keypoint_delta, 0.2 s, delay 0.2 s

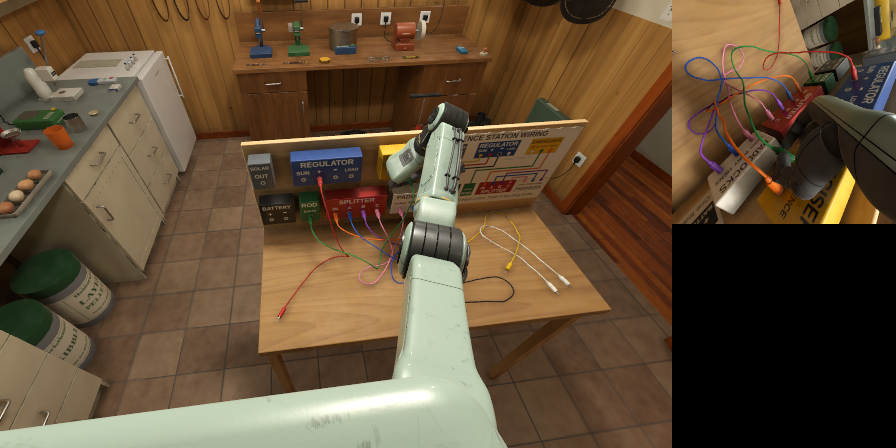R 223 591 710, 33 79 52, -90 43 -9, 0, tips 22 42 129, 24 68 131, 8 54 76, -14 52 67. Base. Head 83 48. Camera 847, 0 74 67, 100 0 0

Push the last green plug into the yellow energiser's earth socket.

R498494499499502499499502499t501506497i501494497m500500500r500500501 B500500500
